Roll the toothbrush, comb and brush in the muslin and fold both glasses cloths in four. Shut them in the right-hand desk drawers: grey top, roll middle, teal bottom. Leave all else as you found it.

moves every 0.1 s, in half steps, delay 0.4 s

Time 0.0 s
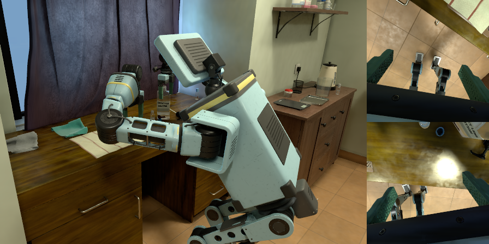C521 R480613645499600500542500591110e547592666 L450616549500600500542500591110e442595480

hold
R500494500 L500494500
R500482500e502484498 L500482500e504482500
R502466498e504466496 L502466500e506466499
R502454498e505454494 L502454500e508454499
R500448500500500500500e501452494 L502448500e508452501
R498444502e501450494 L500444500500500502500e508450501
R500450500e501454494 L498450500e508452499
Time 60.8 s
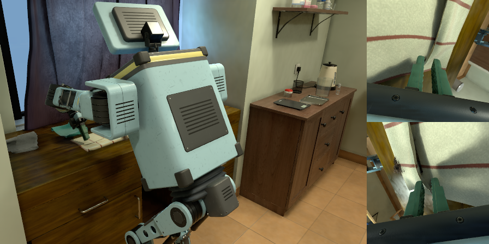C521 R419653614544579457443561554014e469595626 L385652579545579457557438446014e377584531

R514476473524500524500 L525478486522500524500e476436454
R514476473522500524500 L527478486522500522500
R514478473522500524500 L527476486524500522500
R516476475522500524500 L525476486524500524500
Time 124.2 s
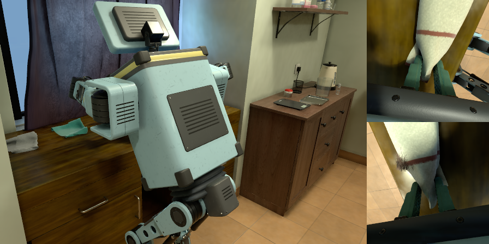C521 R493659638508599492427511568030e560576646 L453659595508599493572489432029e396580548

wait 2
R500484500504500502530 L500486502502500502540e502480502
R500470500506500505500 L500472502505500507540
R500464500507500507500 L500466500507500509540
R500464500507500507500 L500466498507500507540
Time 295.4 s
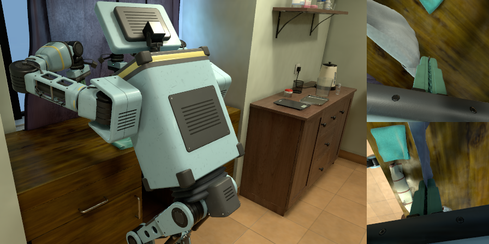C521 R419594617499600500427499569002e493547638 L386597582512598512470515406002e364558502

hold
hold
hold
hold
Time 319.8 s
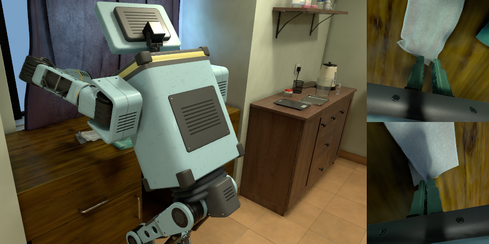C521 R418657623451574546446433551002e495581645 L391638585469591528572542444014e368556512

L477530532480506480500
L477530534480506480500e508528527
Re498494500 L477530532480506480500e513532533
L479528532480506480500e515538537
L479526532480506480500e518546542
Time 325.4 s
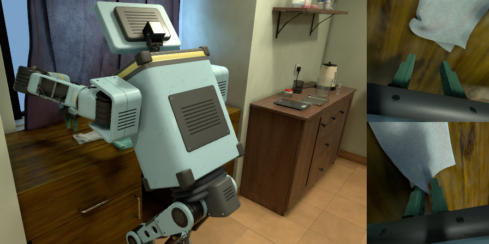C521 R415656624451574546446433551012e494579644 L366643582494600506583509445042e364563506

R511480487
R511478489498502500500
R516474495490508497500e512478505
R524472500482514494500e521476508
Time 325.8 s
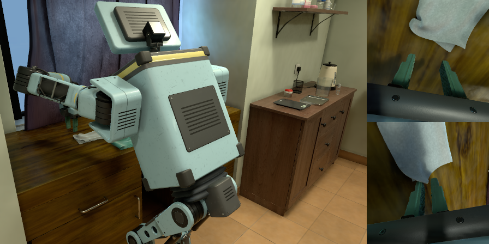C521 R418651621451574546446433551012e495577645 L366643582494600506583509445042e364563506

R526470502478518494500e525476508
R526470502476520496500
R524472502476520496500
R524472500476520494500
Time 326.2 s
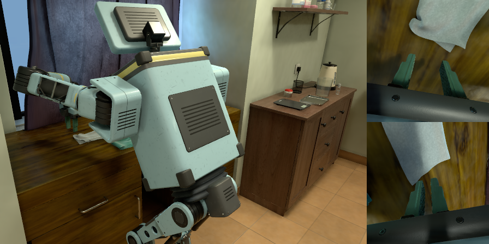C521 R422646620454578543448437558012e497573646 L366643582494600506583509445042e364564506

R522470500476520494500
R520470502478518494500
R512480501486510497500
hold
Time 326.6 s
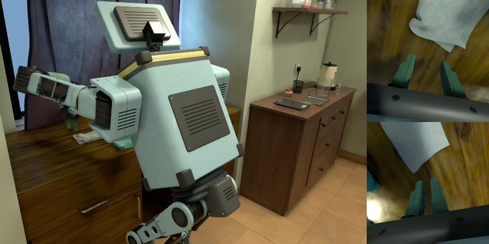C521 R426640620462585536455449573012e504570648 L366643582494600506583509445042e364563506

hold
R500500500
R504500502500504500528
R519494512496514498500
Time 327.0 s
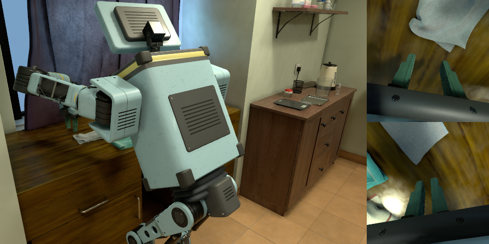C521 R430635620468590529461460583012e508568649 L366643582494600506583509445042e364563506

R532486519490526497500
R540484522486532499500
R542484520486532499500e541488508
R544484520488532499500
R544482520488532497500
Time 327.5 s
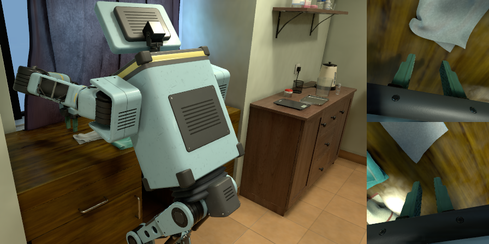C521 R432634622471591529467462586036e511567649 L366643582494600506583509445042e364563506

R542482520486532497500
R542484520486532497500
R540486520488532499500
R540486520488532499500
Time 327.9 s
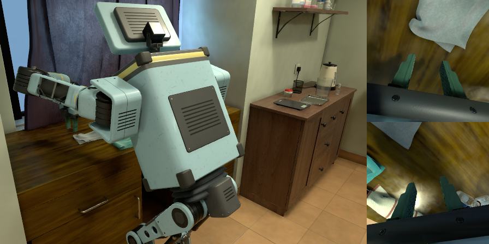C521 R442631626478594526489471595040e520566651 L366643582494600506583509445042e364564506

R542484520486534497500
R542484520486534497500
R540484520488532497500
R544482520488532499500e549496494
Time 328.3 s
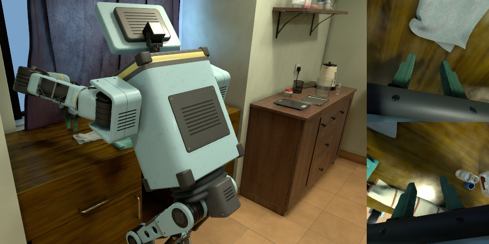C521 R452627631486597520515482597040e529566651 L366643582494600506583509445042e364564506

R560486525492532499500e563496490
R575494533496530500500
R583498537498530502500
R585496540498530502500
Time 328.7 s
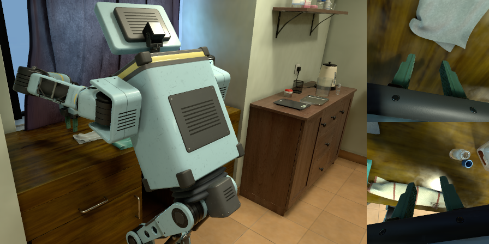C521 R460624634491599514535490593040e539566651 L366643582494600506583509445042e364564506

R585496538498530500500
R585496538498532500500
R585496536498532500500e580516459
R587498536498530500500
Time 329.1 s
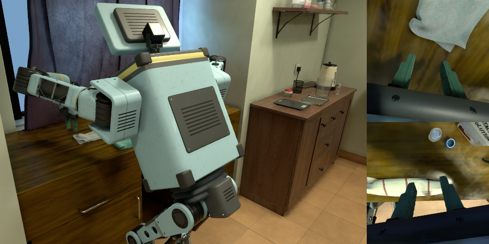C521 R476622642493599513556493583040e558569646 L366643582494600506583509445042e364564506

R585498538498530502500
R585500540498530502500
R585496538498532500500
R585498534498532500500
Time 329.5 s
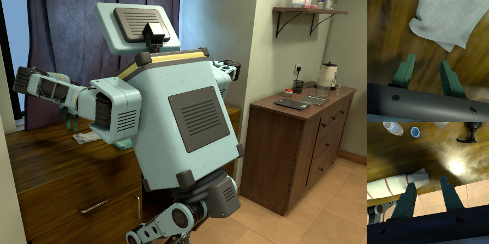C521 R496621651496599512575495566040e575573638 L366643582493600506583509445042e364563506

R586500526502530500500
R587500520506528503500e549530440
R585500516508528503500e548530438
R583500515510528503500e542530437
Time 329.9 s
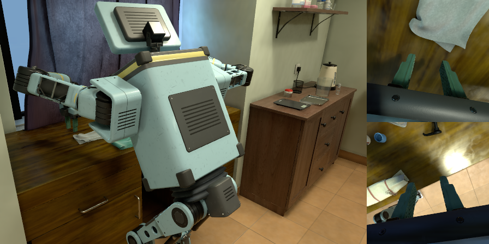C521 R512621658497599511587497549040e588578627 L366643582494600506583509445042e364564506

R585500516510526503500
R585498516508526503500
R587500516508528501500
R587500516508528503500e521522448
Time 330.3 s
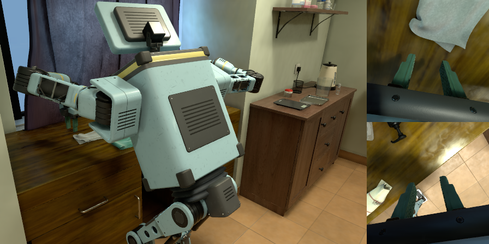C521 R531621662498599516596498529040e598584614 L366643582494600506583509445042e364563506

R587500514508528503500e519524447
R581498511508526503500e516516451
R552498507506516501500e509508471
R518500502
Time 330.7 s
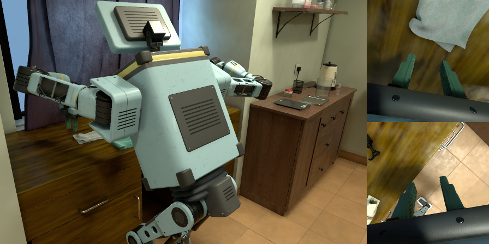C521 R550621665500597522600498509040e605589601 L366643582494600506583509445042e364564506

hold
hold
hold
B500496500
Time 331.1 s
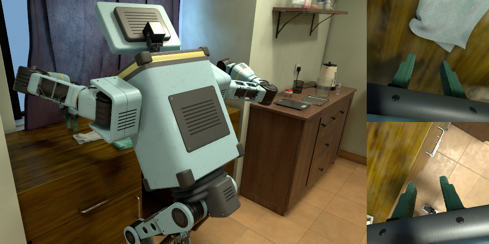C521 R563620667501596527600500494040e607591594 L366643582493600506583509445042e364564506

B500490500
B500483500
R504504504 B500476500
B500471500
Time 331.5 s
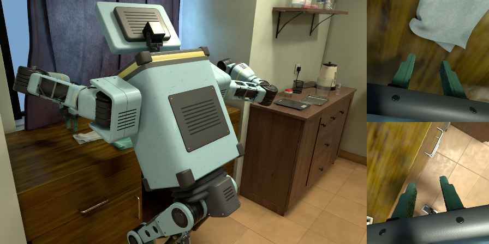C521 R563620667502596527600500494040e607591595 L367643582494600506583509445042e365564506

B500468500
B501466499
B501466499
B500468500
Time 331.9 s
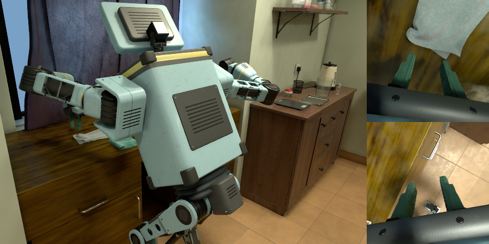C521 R569620673502596527600500495040e613591601 L372643588494600506583509445042e371564513

B500471500
B500475500
B500480500
B500487500
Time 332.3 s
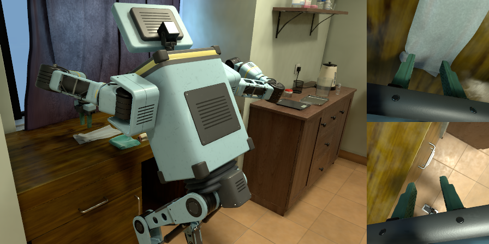C521 R579621684502596527600500494040e623591612 L382643599494600506583509445042e381564524

B500494500
hold
hold
hold
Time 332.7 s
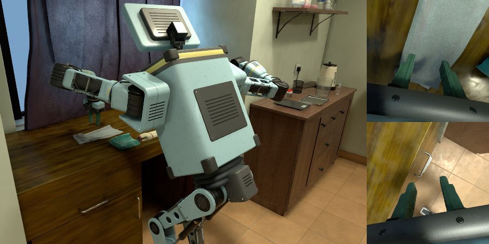C521 R586621692502596527600500494040e630591618 L390643607493600506583509445042e387564531

hold
L507504509500486500496
L513506515500472500500
L517508518500466500496
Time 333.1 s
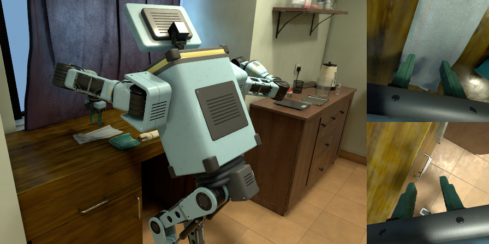C521 R586620692502596527600500494040e630591618 L389643607494600506583509445042e387564531

L515508517500466498500
L517508516500466498496
L517506516500466500500e512498525
L517506516500466500496e514494527
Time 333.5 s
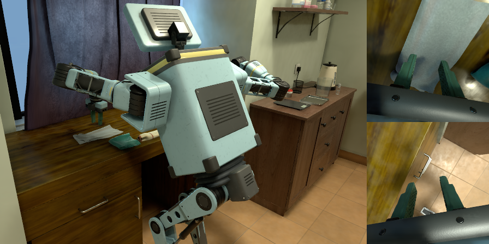C521 R586621692502596527600500494040e630591619 L392644609493600505591509460034e389564534

L517508518500466498500
L517508516500466498500
L515506515500466500500
L517506518498468500500
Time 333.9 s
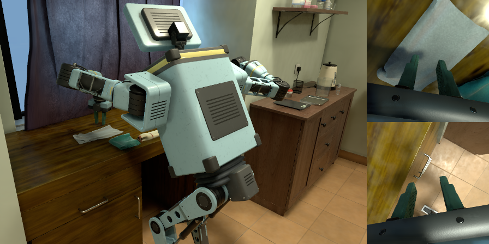C521 R586621692502596527600500494040e630591619 L395645612493600503598508481026e391564539

L517508518498468498500
L517508516500466498500
L515508515500466500500
L517508516500466500500e516502525
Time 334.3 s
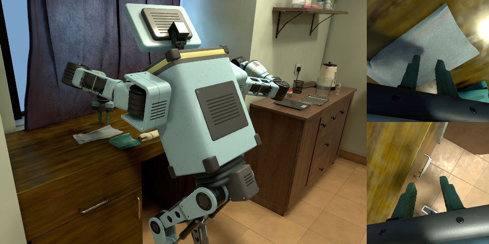C521 R586621692502596527600500494040e630591619 L399647616493600501599507509026e394565544

L519506516500466500500e516496522
L517506516500466500500
L517508518500468498500
L517508518500468498500
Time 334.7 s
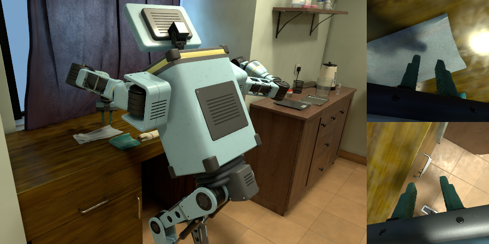C521 R586621692502596527600500494040e630591619 L402649620494600498594506534026e396567549

L517508516500466500500
L517506516500466500500
L517506516500468498500
L511504509500480498500
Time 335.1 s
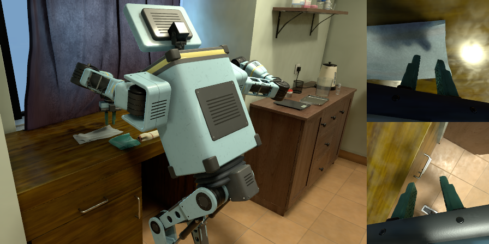C521 R586621692502596527600500494040e630591619 L405650623495600497584506553026e400568553

L504502502500494500500
hold
hold
hold
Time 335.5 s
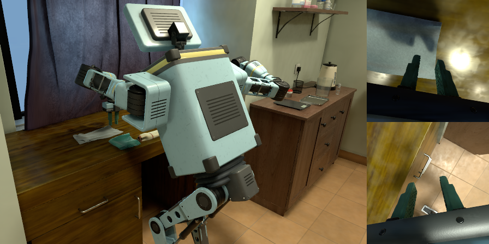C521 R586621692502596527600500494040e630591619 L409652626497600496569505572026e402570557

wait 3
L498512500
L496522502
L498530504e507514509
L498528504
L498520502
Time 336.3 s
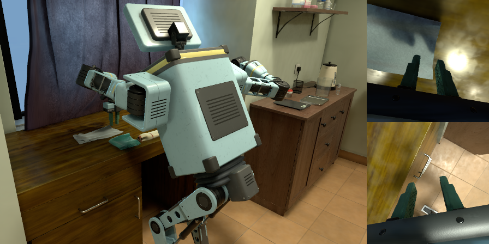C521 R586621692502596527600500494040e630591619 L409652626496600496569505572026e402570557

L498516500
L500512502
L500510502
L500506500
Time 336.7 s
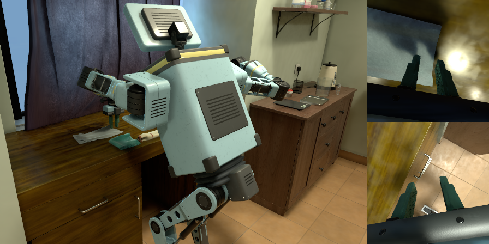C521 R586621692502596527600500494040e630591619 L408658627496600496569506572026e403573558

hold
hold
L500502500500500500496
hold
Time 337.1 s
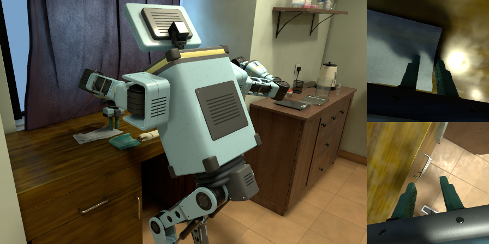C521 R586621692502596527600500494040e630591619 L408660627496600496569505572026e403575558

L500500500500500500496
hold
L500502500500500500496
hold
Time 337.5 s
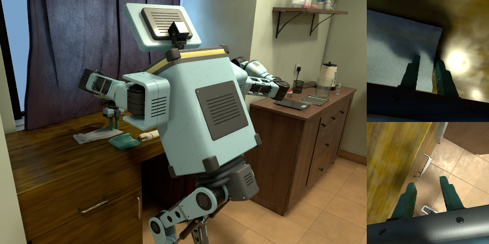C521 R586621692502596527600500494040e630591619 L408660627496600496569506572022e403575558

L500502500500500500496
hold
L500502500500500500497
hold
